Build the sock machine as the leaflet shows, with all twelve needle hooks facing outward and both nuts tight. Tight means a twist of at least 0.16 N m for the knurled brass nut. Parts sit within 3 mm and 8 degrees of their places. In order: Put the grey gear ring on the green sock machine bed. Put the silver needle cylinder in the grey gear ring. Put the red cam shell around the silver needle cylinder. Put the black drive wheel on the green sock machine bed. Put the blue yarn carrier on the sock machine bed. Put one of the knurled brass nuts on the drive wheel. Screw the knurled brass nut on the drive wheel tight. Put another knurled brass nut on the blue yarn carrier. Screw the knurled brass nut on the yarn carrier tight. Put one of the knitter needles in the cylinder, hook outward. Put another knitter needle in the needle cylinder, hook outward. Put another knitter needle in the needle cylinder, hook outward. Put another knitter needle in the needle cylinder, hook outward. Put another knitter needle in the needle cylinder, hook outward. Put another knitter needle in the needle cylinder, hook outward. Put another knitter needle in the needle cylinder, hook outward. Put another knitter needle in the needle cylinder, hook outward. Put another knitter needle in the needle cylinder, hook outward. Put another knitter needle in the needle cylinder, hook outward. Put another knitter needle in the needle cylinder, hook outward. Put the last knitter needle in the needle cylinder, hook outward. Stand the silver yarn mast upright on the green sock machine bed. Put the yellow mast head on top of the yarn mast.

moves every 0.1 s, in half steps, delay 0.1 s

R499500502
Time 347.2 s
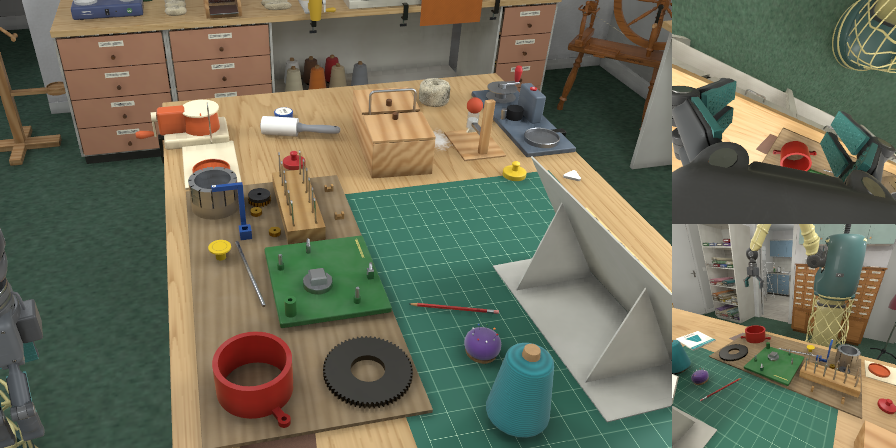C536 R409657383500600500462500593112e367498434

B503500500
B510500500
B520500500
B530500500
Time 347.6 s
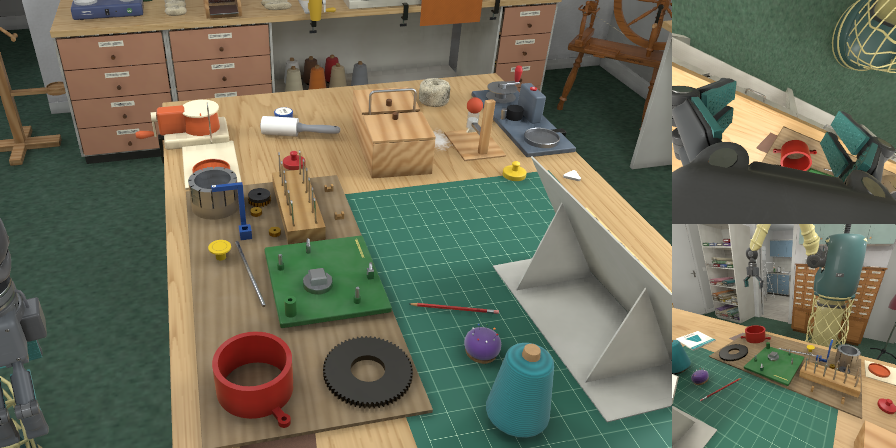C536 R411657384500600500462500593112e369498434

B540500500
B548500500
B555500500
R502498501 B560500500
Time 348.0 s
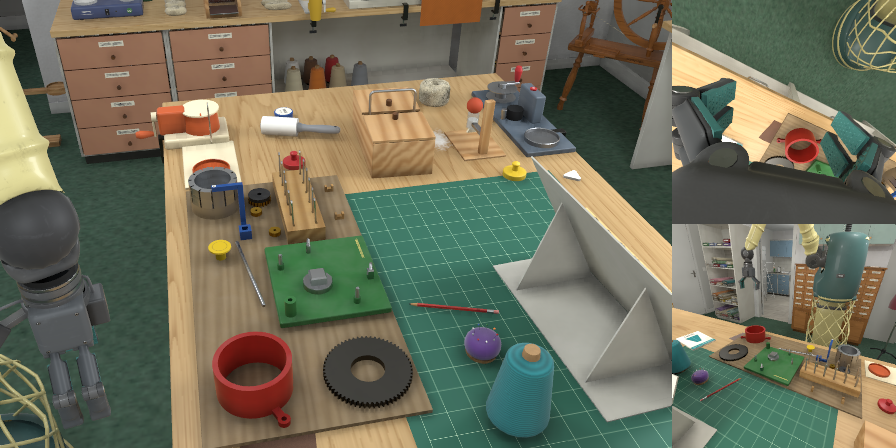C536 R428657391500600500462500593112e384498440

B563500500
B566500500
B566500500
B564500500
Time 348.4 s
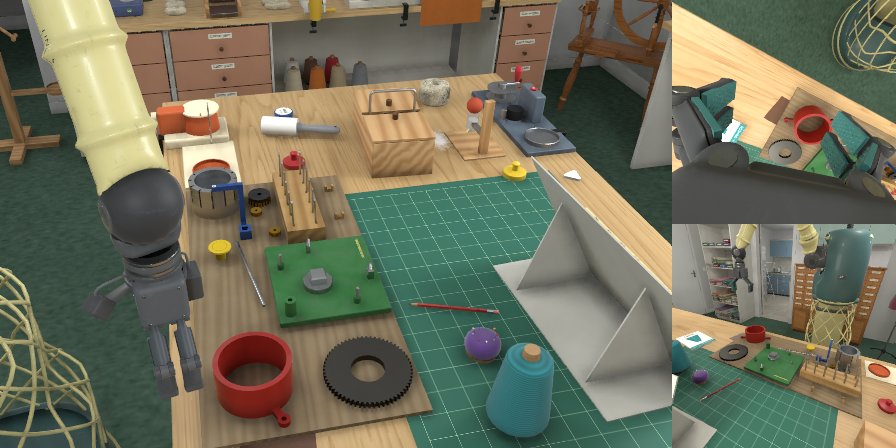C536 R454657402500600500462500593112e409498451

B560500500
B555500500
B548500500
B540500500
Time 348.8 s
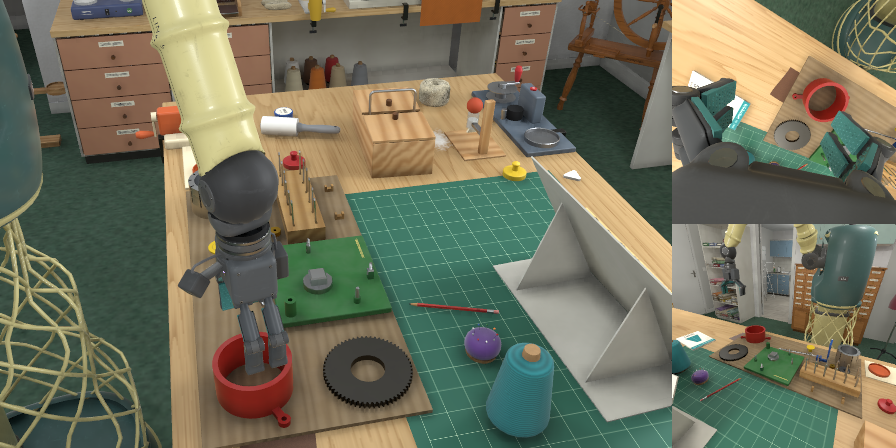C536 R480657412500600500462500593112e437498462

B531500500
B521500500
B511500501
hold
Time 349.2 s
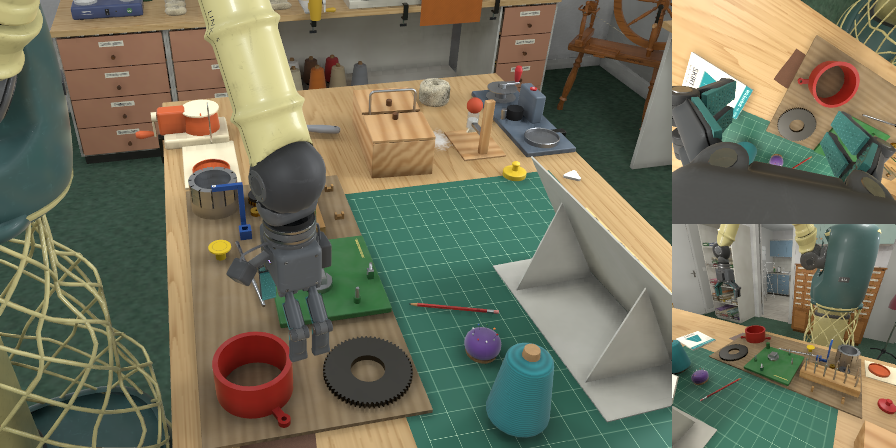C536 R489657416499600500462500593112e446498466

hold
hold
hold
hold
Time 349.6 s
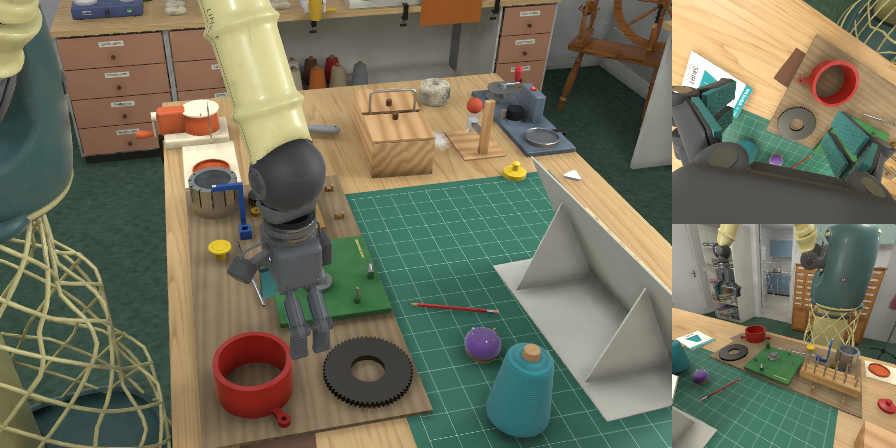C536 R489657416500600500462500593112e447498466

hold
hold
hold
hold
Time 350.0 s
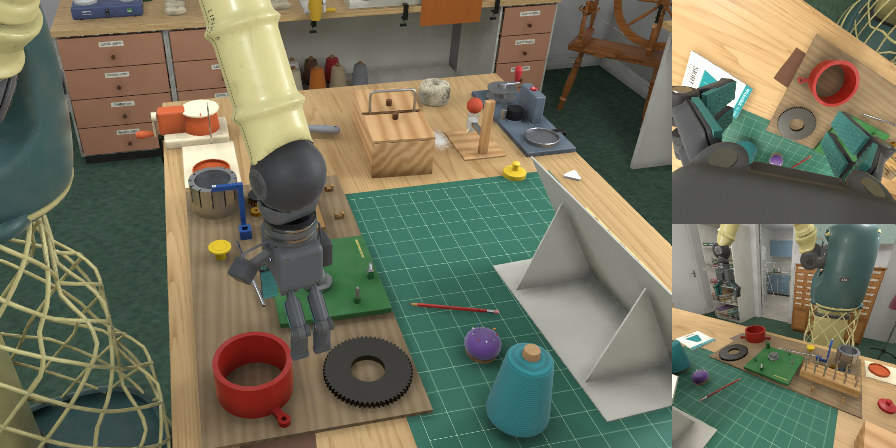C536 R488657416500600500462500593112e447498466

R507496514500492500500
R515494529500484500500
R523490544500474500500
R528490553500468500500
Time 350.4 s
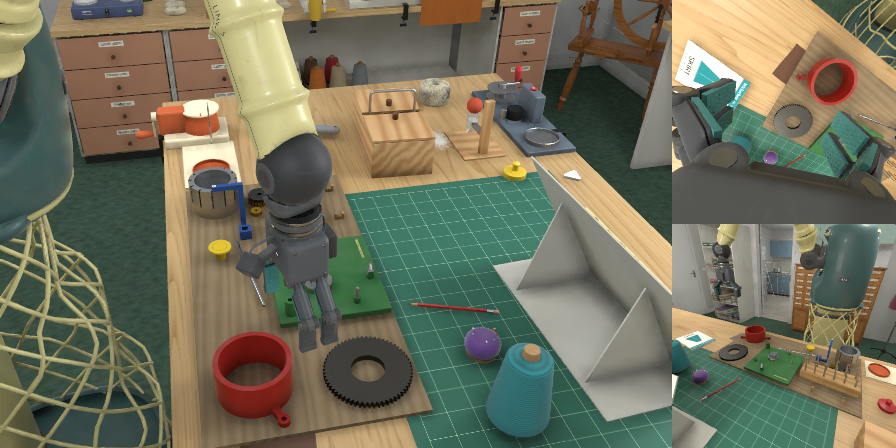C536 R491656420500600500455500589112e446497467

R531488559500466500500
R531490559500466500500
R532490557500466500500
R531490556500468500500e498496527
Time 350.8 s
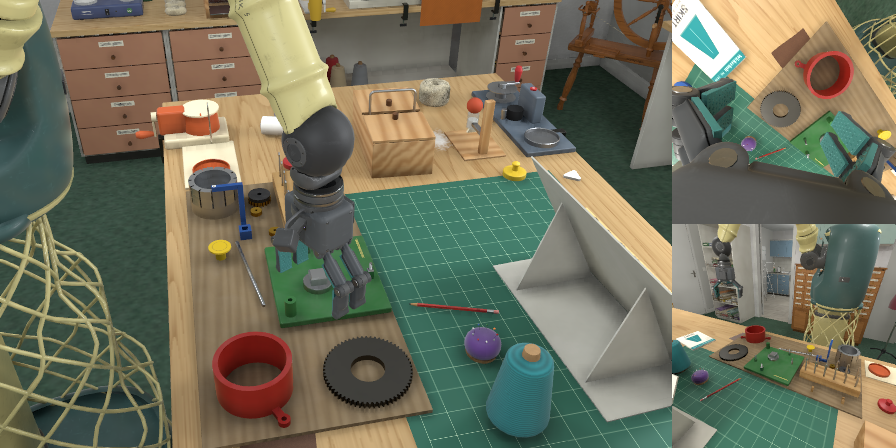C536 R498654432500600500433500575112e445496473

R529488558501468498500
R528488559501466498500
R529488558500466500500
R532488557500466500500
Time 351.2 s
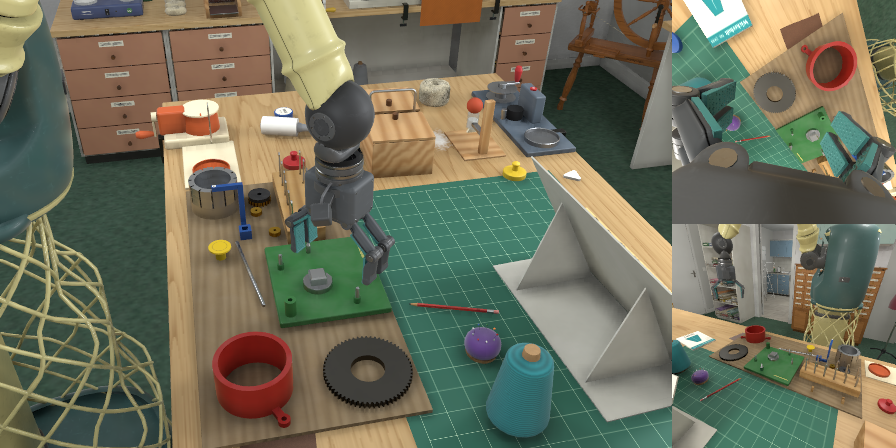C536 R504652444500600499417500556112e444495478

R534490559500466500500e501500520
R534490559501466498500
R536488559503466500500
R536486556502468501500
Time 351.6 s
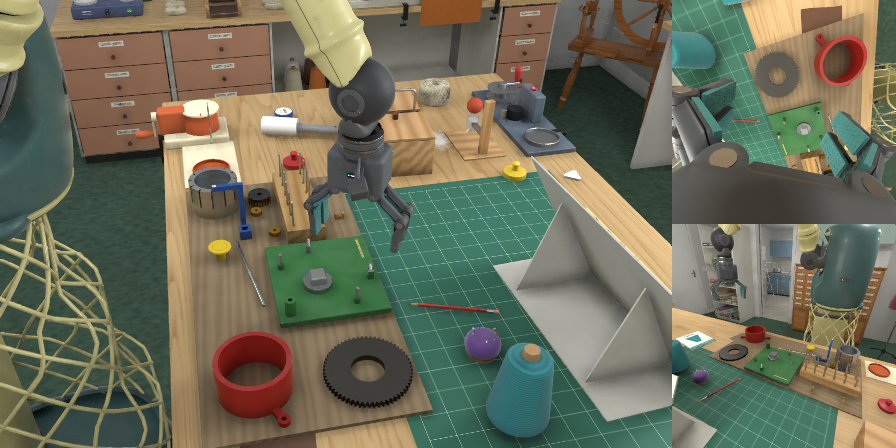C536 R513649459500600500404500529112e445495482

R538486554500468500500e504504517
R536486550501468498500
R523490531503480500500
hold
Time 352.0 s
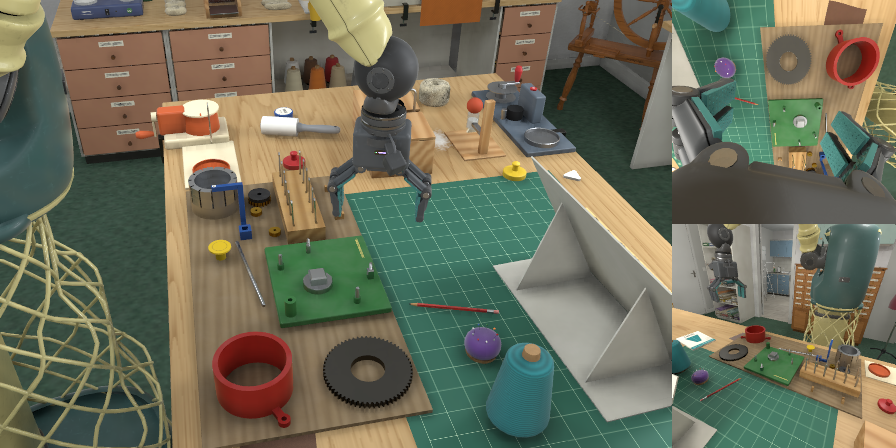C536 R520647468500600500400500509112e445496485

R500498500
hold
hold
R499500502
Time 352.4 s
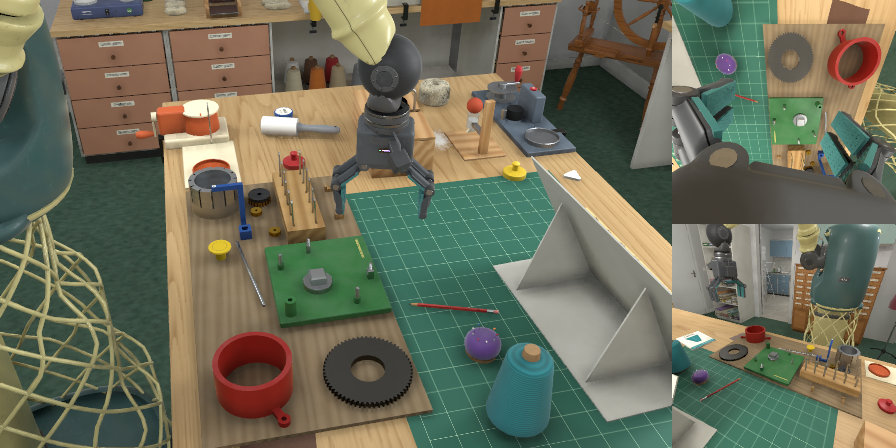C536 R520646468499600501400499509112e445496484

R497500500
R497500500
hold
hold
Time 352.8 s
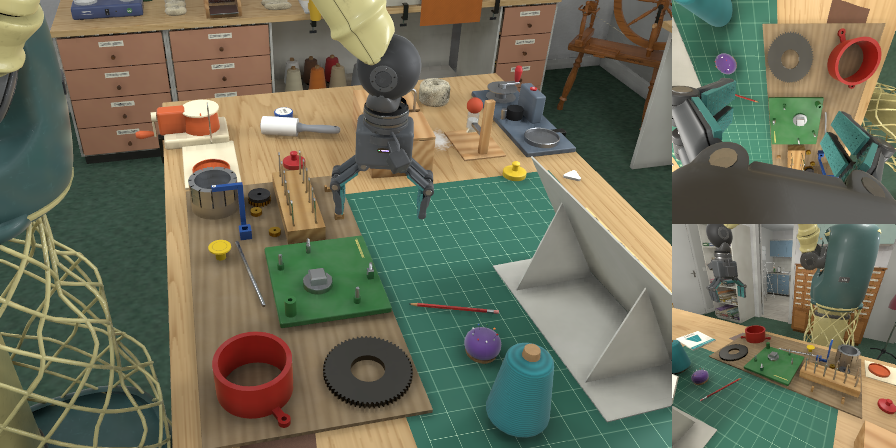C536 R520647468500600501400499509112e445496484

R517492523500486500500
R535484544502472501500e508506507
R544482552503466503500
R546482551504466501500
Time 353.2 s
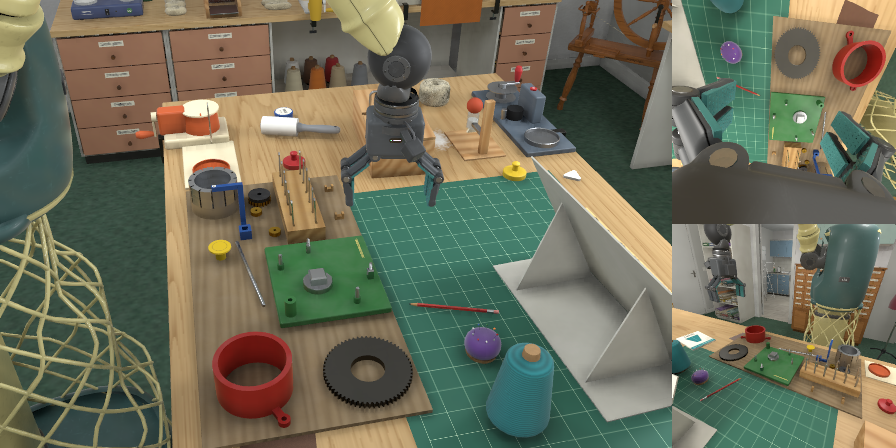C536 R525644474499600501400499495112e446496484

R546482548504466501500
R547482547504466501500e518514497
R548482548504466501500
R550480549504466501500
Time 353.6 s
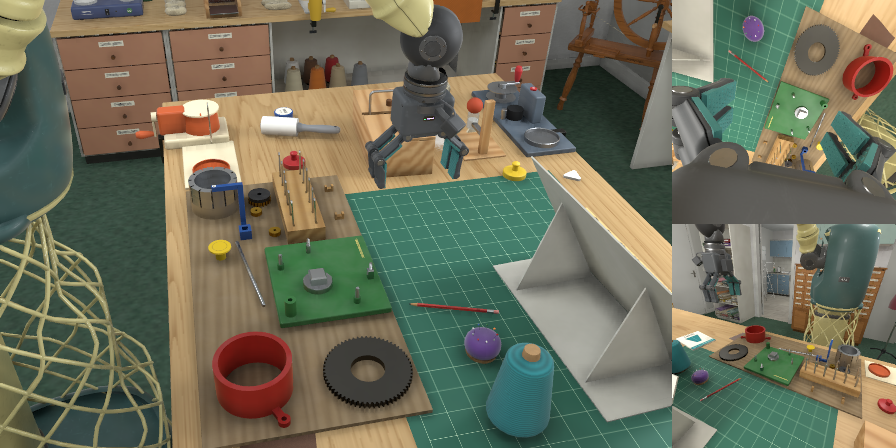C536 R537640486496600504406498467112e451500483

R548480548504466501500
R548478548503468500500
R550478549503468500500
R550480549504466501500e527526500
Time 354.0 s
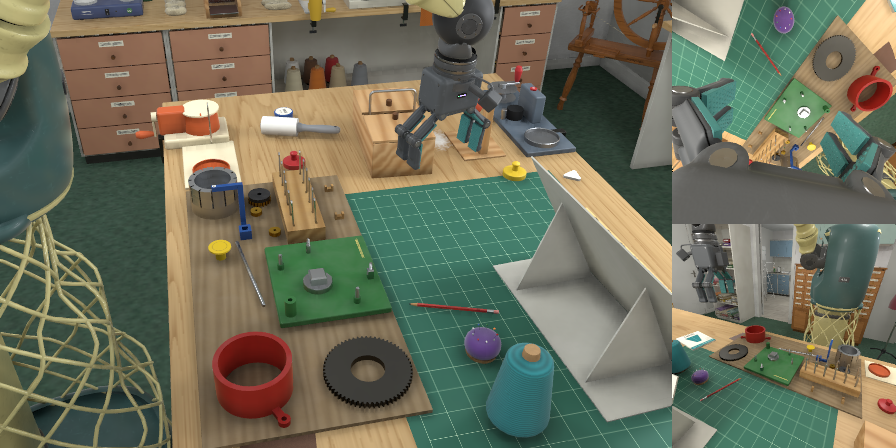C536 R547636496494600504417498444112e456504482

R550480549504466501500
R548480548504468501500
R548480548504466501500
R548480548504466501500
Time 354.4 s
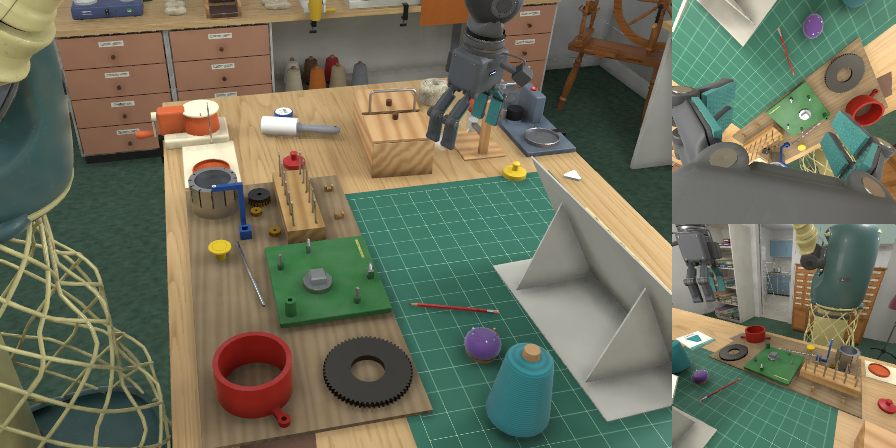C536 R557632505492600505432498427112e461509483

R550478549504468501500
R550480549504468501500
R549480551504466501500e532540518
R547480549504466501500
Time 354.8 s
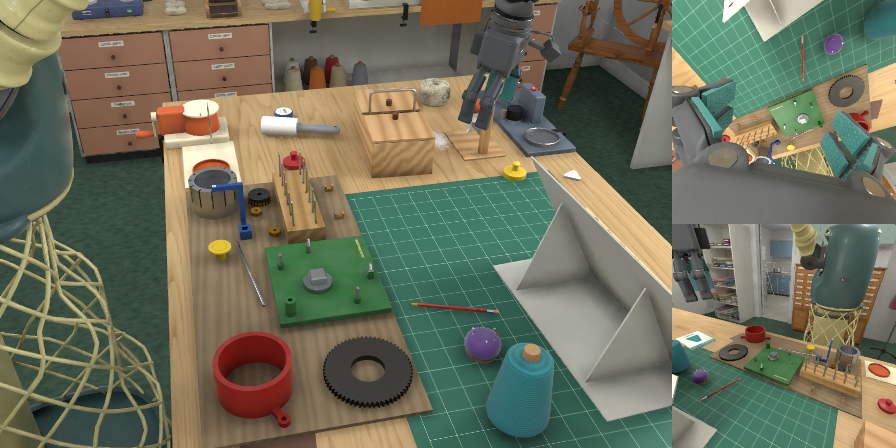C536 R569627517488599505455500411112e470520485

R549480551506466500500
R550480549506468500500
R548480548503468500500
R548482548503466500500
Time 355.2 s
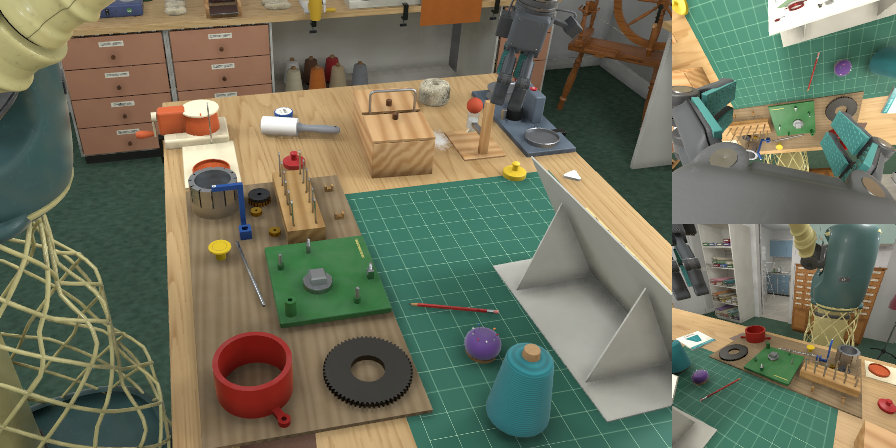C536 R580622527486599505479502402112e477531491

R547482549504466501500
R547480547504468501500
R536484537503476500500
R524492527502484501500
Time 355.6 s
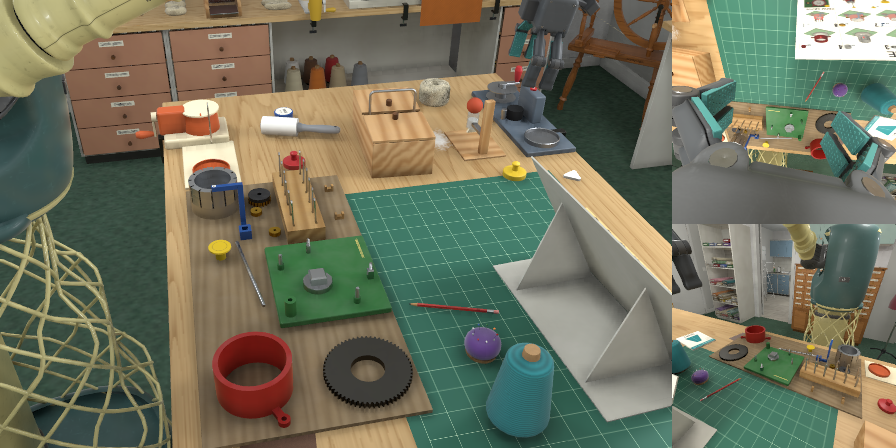C536 R590618537484599504502505400112e485546499

R511496515500490500500
hold
hold
hold
